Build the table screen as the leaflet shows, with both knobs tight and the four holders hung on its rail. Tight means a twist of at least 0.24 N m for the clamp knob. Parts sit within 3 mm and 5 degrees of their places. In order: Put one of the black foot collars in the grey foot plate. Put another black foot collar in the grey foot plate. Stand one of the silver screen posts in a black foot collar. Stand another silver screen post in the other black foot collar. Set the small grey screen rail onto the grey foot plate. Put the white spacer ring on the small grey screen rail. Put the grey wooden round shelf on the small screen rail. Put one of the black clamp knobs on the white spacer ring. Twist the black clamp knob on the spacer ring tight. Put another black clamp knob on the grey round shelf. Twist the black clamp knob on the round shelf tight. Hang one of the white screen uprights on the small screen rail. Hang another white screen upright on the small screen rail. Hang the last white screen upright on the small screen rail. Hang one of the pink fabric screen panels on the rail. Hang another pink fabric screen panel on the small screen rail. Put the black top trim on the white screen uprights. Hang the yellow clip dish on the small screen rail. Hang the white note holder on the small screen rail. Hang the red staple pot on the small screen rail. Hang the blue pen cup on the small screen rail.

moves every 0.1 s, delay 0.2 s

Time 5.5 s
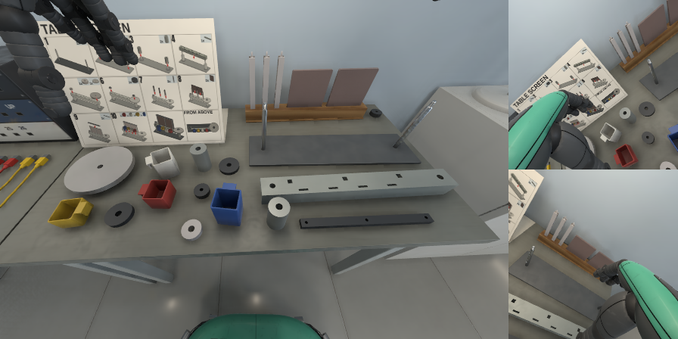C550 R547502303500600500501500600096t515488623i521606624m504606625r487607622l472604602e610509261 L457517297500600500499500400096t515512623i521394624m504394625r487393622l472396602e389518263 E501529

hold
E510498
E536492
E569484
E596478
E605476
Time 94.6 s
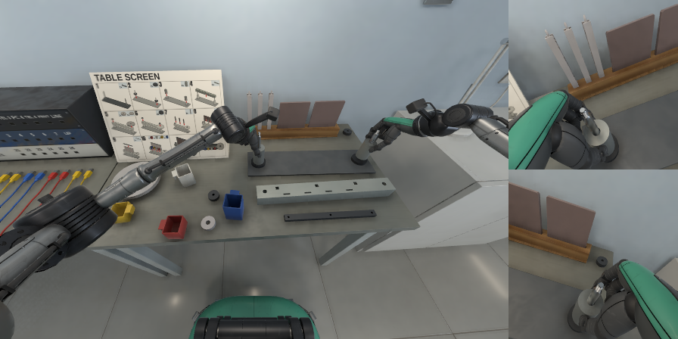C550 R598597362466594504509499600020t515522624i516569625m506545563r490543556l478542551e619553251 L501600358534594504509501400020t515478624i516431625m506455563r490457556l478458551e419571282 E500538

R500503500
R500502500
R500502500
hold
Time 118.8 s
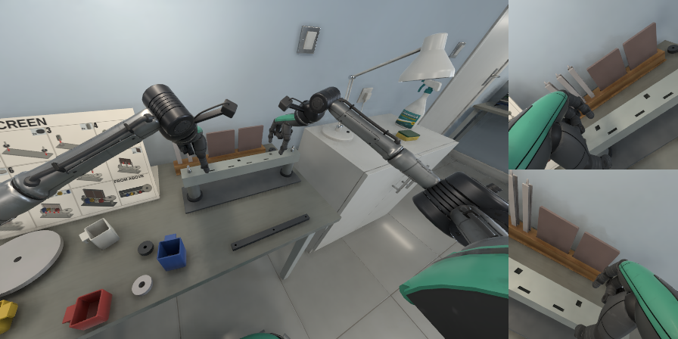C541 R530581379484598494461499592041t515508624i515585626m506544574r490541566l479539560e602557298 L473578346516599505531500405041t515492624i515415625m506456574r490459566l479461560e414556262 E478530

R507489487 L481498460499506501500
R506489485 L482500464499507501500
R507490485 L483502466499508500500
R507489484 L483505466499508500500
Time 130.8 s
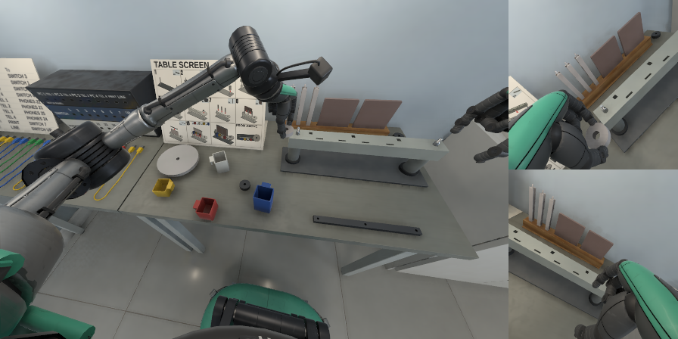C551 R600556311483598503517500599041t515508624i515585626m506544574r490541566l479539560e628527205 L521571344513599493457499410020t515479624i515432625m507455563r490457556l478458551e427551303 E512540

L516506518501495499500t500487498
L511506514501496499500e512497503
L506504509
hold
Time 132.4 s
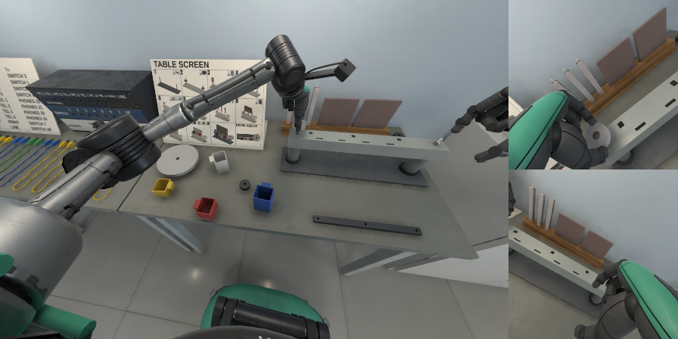C551 R600556311483598503517500599041t515508624i515585626m506544574r490541566l479539560e628527205 L532577356513599496468500405020t515479624i515432625m507455563r490457556l478458551e440551306 E512540

L500506499
L500507499
L500505499
hold
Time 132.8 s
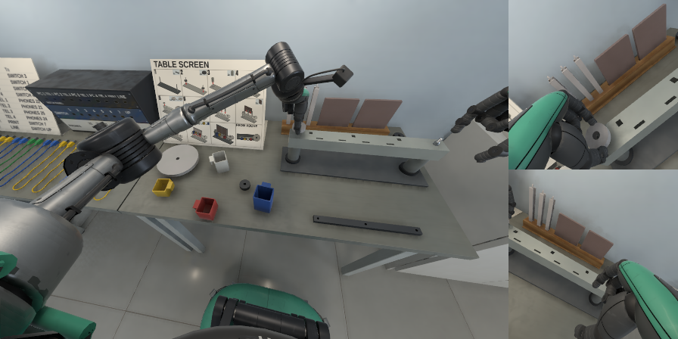C551 R600556311483598503517500599041t515508624i515585626m506544574r490541566l479539560e628527205 L532579356513599496468500405020t515479624i515432625m507455563r490457556l478458551e440552306 E512540

L500500500
hold
hold
L499500500
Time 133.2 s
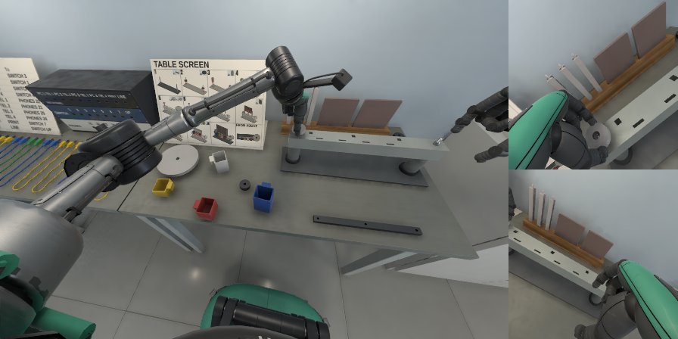C551 R600556311483598503517500599041t515508624i515585626m506544574r490541566l479539560e628527205 L532580356513599496468500405020t515479624i515432625m507455563r490457556l478458551e440553306 E512540

L499500499
L498501499
L499501499
L500502500
L500502500
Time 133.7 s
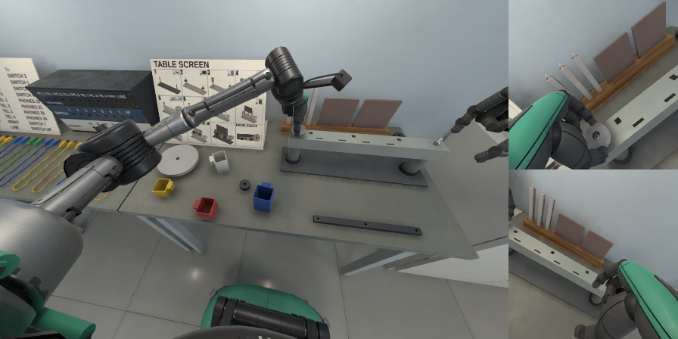C551 R600556311483598503517500599041t515508624i515585626m506544574r490541566l479539560e628527205 L532581356513599496468500405020t515480624i515432625m507455563r490457556l478458551e439553305 E512540

L500502500
L500502500
L500502500
L500502500
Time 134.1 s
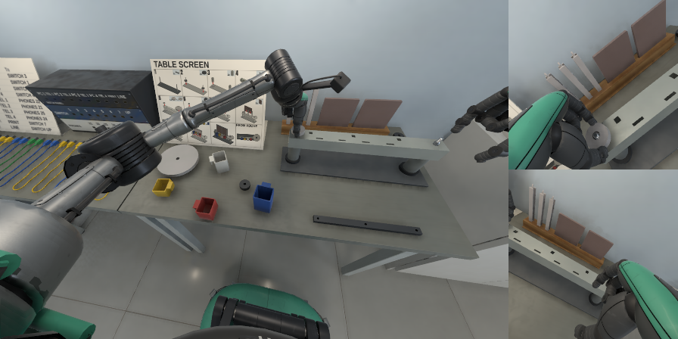C551 R600556311483598503517500599041t515508624i515585626m506544574r490541566l479539560e628527205 L532581356513599496468500405021t515480624i515433625m507455563r490457556l478458551e439553305 E512540

L500502500
hold
L500501499
L499501499
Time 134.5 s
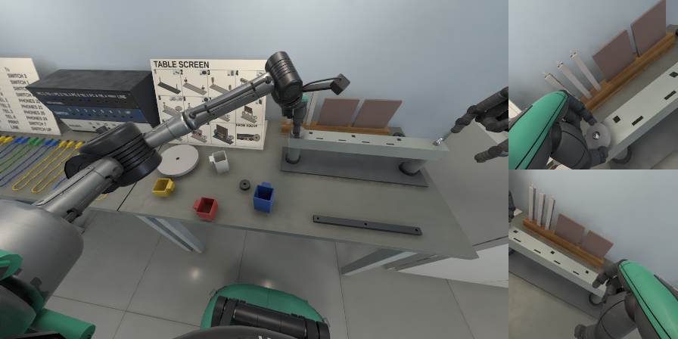C551 R600556311483598503517500599041t515508624i515585626m506544574r490541566l479539560e628527205 L532582356513599496468500405021t515480624i515433625m507455563r490457556l478458551e439554305 E512540

L499501500
L500501500
L500501500
L500502500
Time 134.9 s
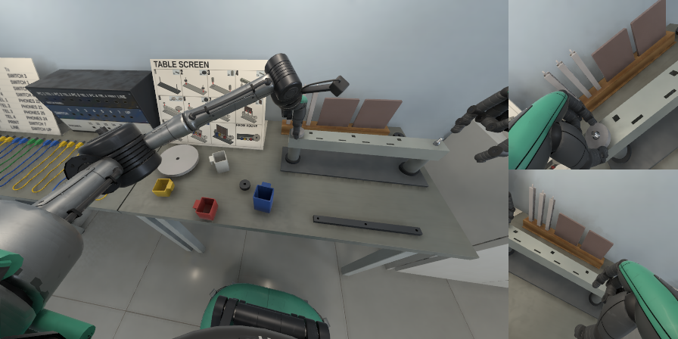C551 R600556311483598503517500599041t515508624i515585626m506544574r490541566l479539560e628527205 L532583356513599496468500405021t515480624i515433625m507455563r490457556l478458551e439554305 E512540

hold
L500503500
L500500500
hold
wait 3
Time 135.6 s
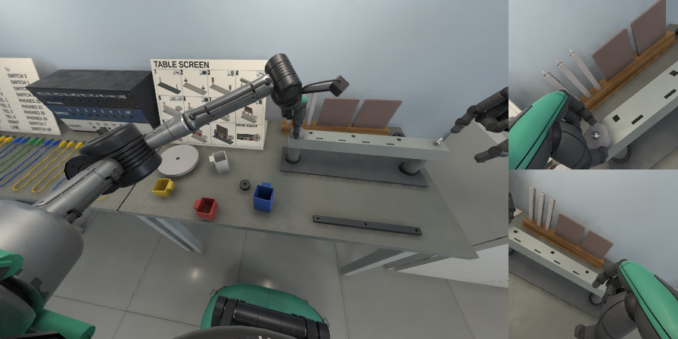C551 R600556311483598503517500599041t515508624i515585626m506544574r490541566l479539560e628527205 L532583356513599496468500405021t515480624i515433625m507455563r490457556l478458551e439554305 E512540

hold
Lt501493499i501507499
Lt500499500i500500501
Lt500501500i500499500
Lt500502500i500499500
Lt500502500i500498499
Lt500503500i500497500
Lt500507500i500490500m500501504r500502504l500500502
Lt500508500i500489500m500502507r500501503l500501503
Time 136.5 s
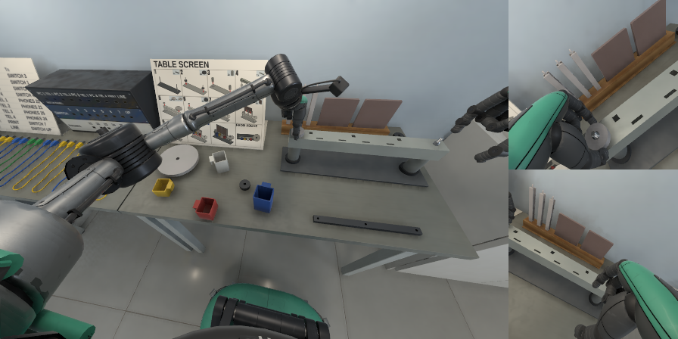C551 R600556311483598503517500599041t515508624i515585626m506544574r490541566l479539560e628527205 L532583356513599496468500405025t515482625i515430626m507455563r490457556l478458551e439554305 E512540

Lt500504500m500502507r500502507l501503504
Lm500500506r500501505l501502505
Lm500499504r500500504l500500503
Lm500499503r500500502l500500503
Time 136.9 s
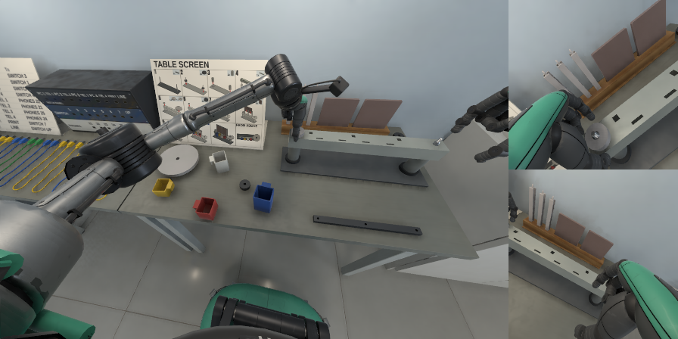C551 R600556311483598503517500599041t515508624i515585626m506544574r490541566l479539560e628527205 L532583356513599496468500405036t515489625i515419626m507457570r490459562l479461555e439554305 E512540

Lr500500502
hold
Lr500501501l500500501
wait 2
L500491499
L501482499
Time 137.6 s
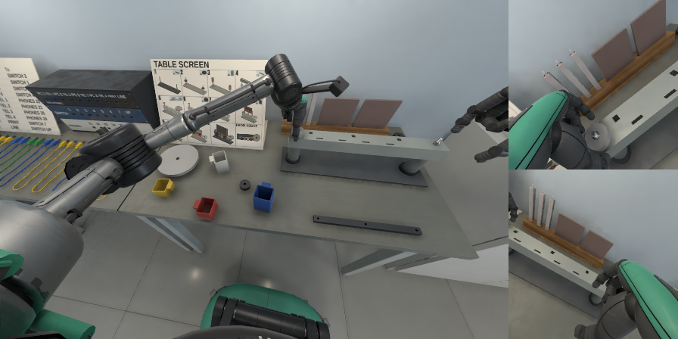C551 R600556311483598503517500599041t515508624i515585626m506544574r490541566l479539560e628527205 L532583356513599496468500405036t515489625i515418626m507456574r490460566l479461559e439554305 E512540

L501473500
L499472501
L496477499500502500500
L492486496500505501500
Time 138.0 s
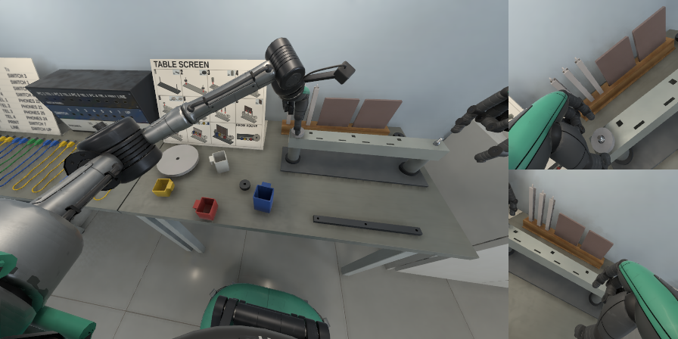C551 R600556311483598503517500599041t515508624i515585626m506544574r490541566l479539560e628527205 L532577356513599496468500405036t515489625i515418626m507456574r490460566l478461559e440552306 E512540

L483492493500507501500
L475493489500508501500
L466495486501509501500
L461495484501509502500e459499489
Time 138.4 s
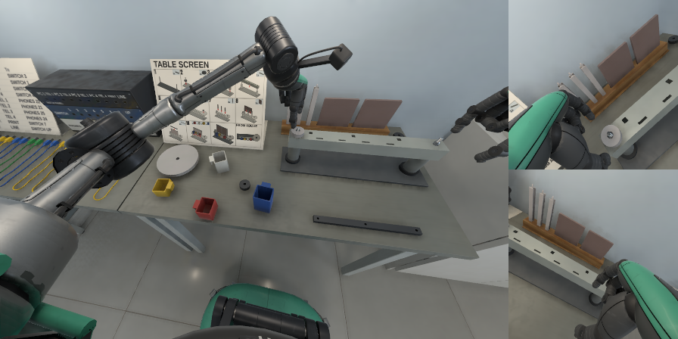C551 R600556311482598503517500599041t515508624i515585626m506544574r490541566l479539560e628527205 L527570354512599495461500408036t515489625i515418626m507456574r490460566l478461559e437549306 E512540

L456496484500508502500e456498486
L454497486500508501500e455497482
L453499488500509501500
L455499490500509502500
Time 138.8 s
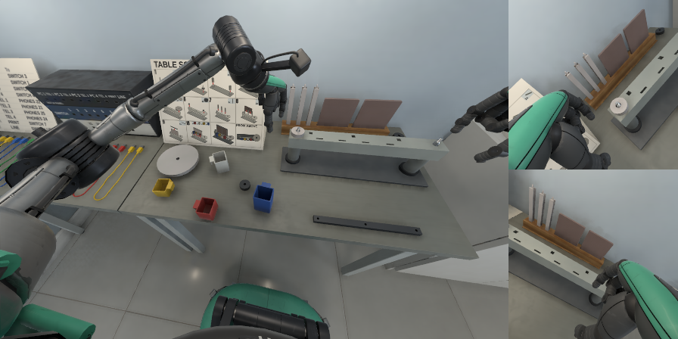C551 R600556311483598503517500599041t515508624i515585626m506544574r490541566l479539560e628527205 L511568348509599496451501413036t515489625i515418626m507456574r490460566l479461559e421550302 E512540

L460500493500509502500
L464500497500510501500
L465501498500511501500
L464501498501511501500
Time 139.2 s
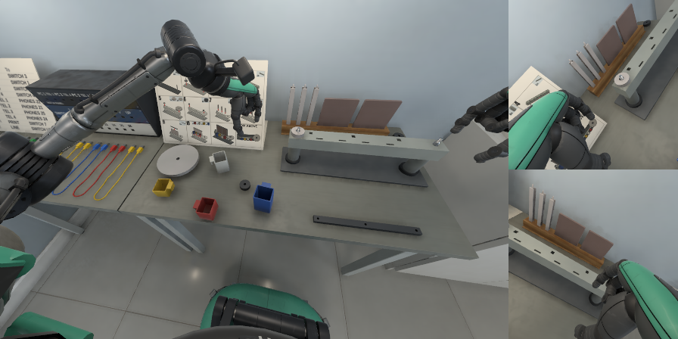C551 R600556311483598503517500599041t515508624i515585626m506544574r490541566l479539560e628527205 L493568344507600496440501420036t515489625i515418626m507456574r490460566l478461559e404548293 E512540

L464502498501510501500
L464503499501510501500
L465504501501511501500
L465506502501511502500
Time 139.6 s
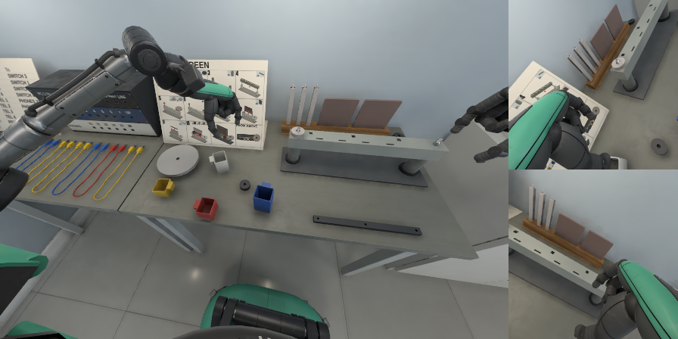C551 R600556311483598503517500599041t515508624i515585626m506544574r490541566l479539560e628527205 L480569344505600496430501429036t515489625i515418626m507456574r490460566l478461559e393546284 E512540

L464507502501511502500
L463508502501511501500
L462509503501511501500
L463511504501510501500
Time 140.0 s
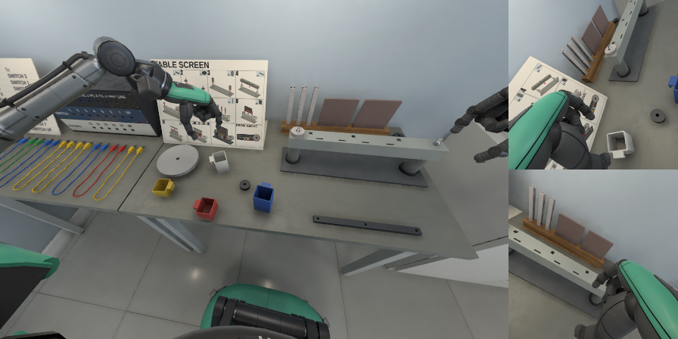C551 R600556311483598503517500599041t515508624i515585626m506544574r490541566l479539560e628527205 L466571344503600497419500441036t515489625i515418626m507456574r490460566l479461559e386543275 E512540

L467510504501509501500
L472509504501509501500
L479507503501507501500
L485506502500504501500
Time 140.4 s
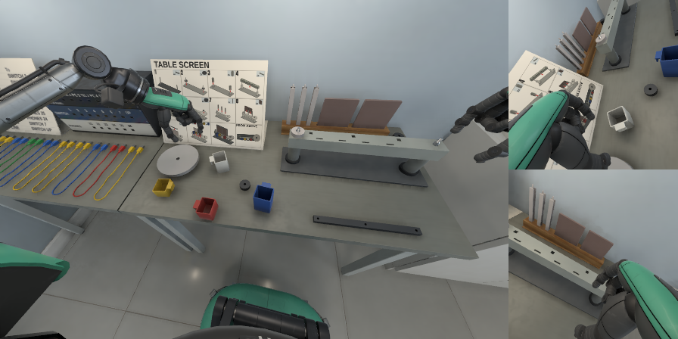C551 R600556311483598503517500599041t515508624i515585626m506544574r490541566l479539560e628527205 L450575346501600499411501454036t515489625i515418626m507456574r490460566l478461559e382539268 E512540

L492503501500502501500
hold
hold
hold
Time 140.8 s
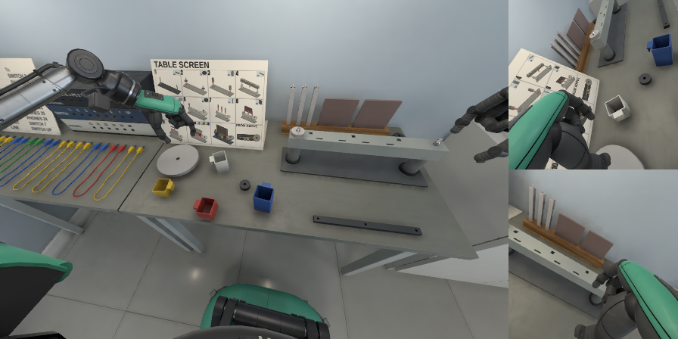C551 R600556311483598503517500599041t515508624i515585626m506544574r490541566l479539560e628527205 L444578347500600500408500460036t515489625i515418626m507456574r490460566l478461559e381539267 E512540

Lt500501500i500497499m500500501
Lt500512500i501484497m499496513r500500506l501500501
Lt500529496i503472494m497473535r498491528l501501515
Lt500539487i505465488m497436537r495456547l496480540
Lt499533483i505470485m499423518r495419533l492438538
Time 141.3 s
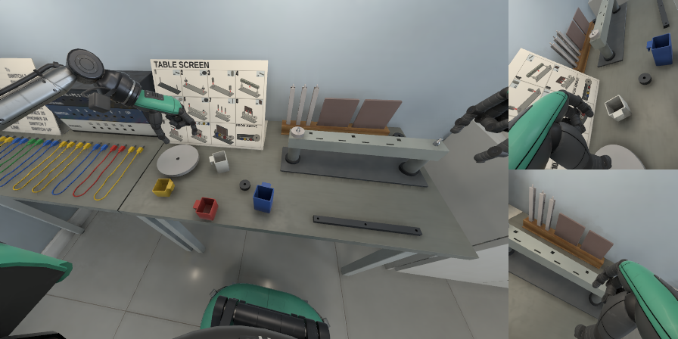C551 R600556311483598503517500599041t515508624i515585626m506544574r490541566l479539560e628527205 L444578347500600500409500460050t515496625i516408624m506455583r490461570l479461561e381539267 E512540

Li503480488m500446500r499422508l488418508
Lt501508492m501476494r502459494l494440486
Lm500490496r502483492l500475483
Ll501491491
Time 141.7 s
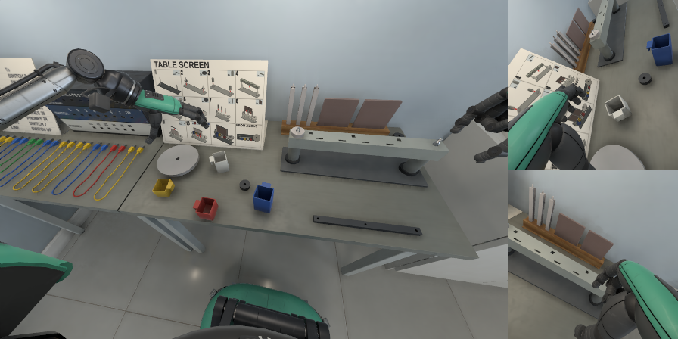C551 R600556311483598503517500599041t515508624i515585626m506544574r490541566l479539560e628527205 L444578347500600500409500460096t514534609i521374609m504380612r485386613l471403604e381539267 E512540

E509497
Lm500499499 E533490
Ll500499499 E566480
E596471
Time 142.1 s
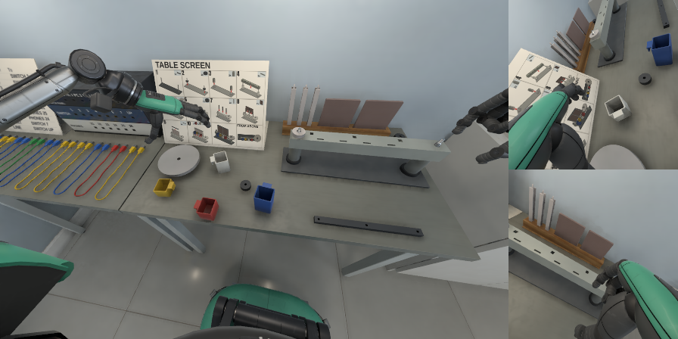C551 R601556310483598503517500599041t515508624i515585626m506544574r490541566l479539560e628527205 L445578347500600500408500460096t516536606i521370607m504370609r487370605l469375584e381539267 E513540

E609467
E601469
E572478
hold
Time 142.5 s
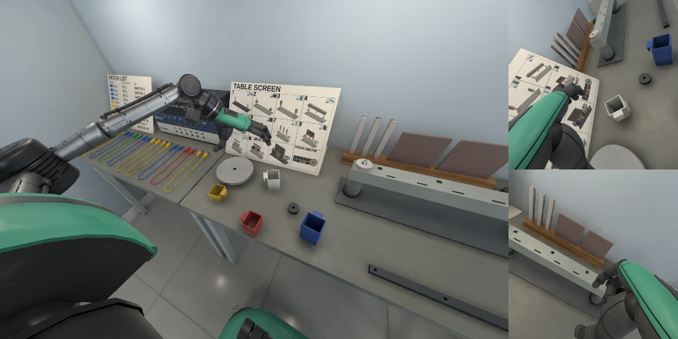C545 R621561272485598509548500587041t515508624i515585626m506544574r490541566l479539560e612532163 L485583358500600500400500492096t516536606i521370607m504370608r487370605l469375583e399544303 E534533

hold
hold
hold
hold
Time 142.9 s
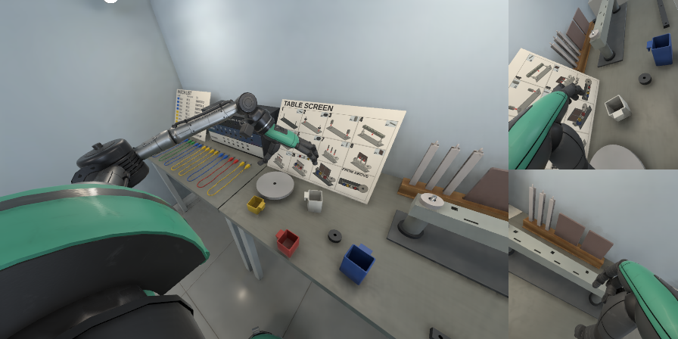C537 R627561243487598512567500574041t515508624i515585626m506544574r490541566l479539560e594532139 L515582357500600500401500515096t516536606i521370607m504370608r487370605l469375583e419543324 E545530

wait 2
Lt500499501i500502502m500503501
Lt500494506i498508507m500525507r500511506l500503504
Lt500486512i496516513m500565498r500554508l502524518
Lt499480514i495519513m502574477r502583481l506565516
Lt502483510i497517509m503554462r503570456l509579484
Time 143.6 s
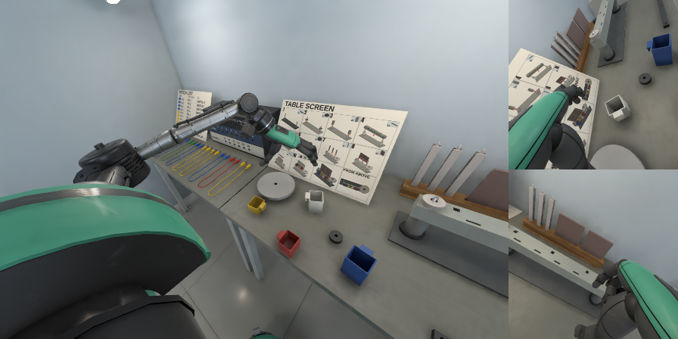C537 R627561243487598512568500574041t515508624i515585626m506544574r490541566l479539560e594532139 L516582357500600500401500516096t516533610i520375612m504387614r487378609l469377586e419543324 E545530

Lt501489505i498510504r503533459l507556460
Lt499495502l503520463
Lm500502494l501502486
Lr500500498
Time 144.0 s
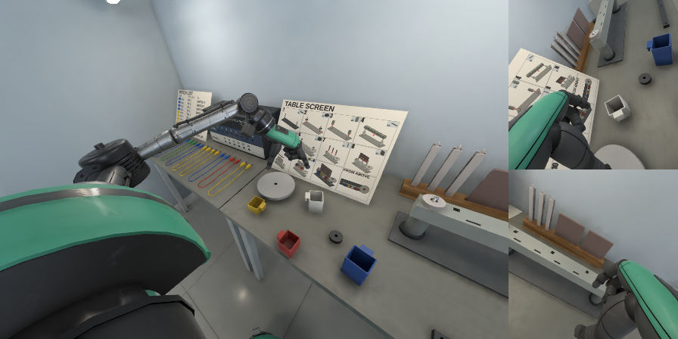C537 R627561243487598512568500574041t515508624i515585626m506544574r490541566l479539560e594532139 L516582357500600500401500516073t516513623i515394623m506455578r490459572l478461570e419543324 E545530

Lr500500498l501500498 B500502500
Lr500500498 B500510500
Lr500500498 B500523500
Lr500500498l500500498 B500536500
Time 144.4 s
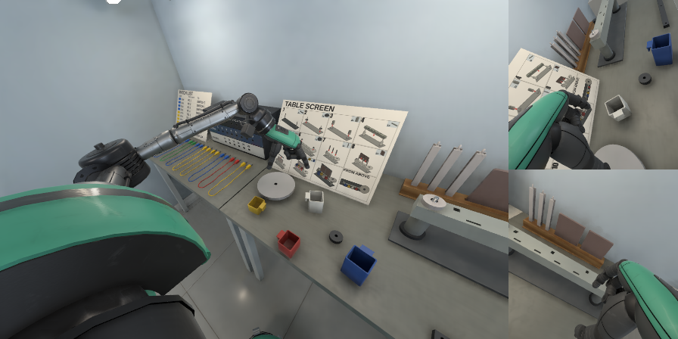C537 R627561243487598512568500574041t515508624i515585626m506544574r490541566l479539560e594532139 L515582357500600500401500516071t515512623i515394623m506456574r490460568l479461562e419543325 E545530

B500545500
B500552500
B500557500
B500558500
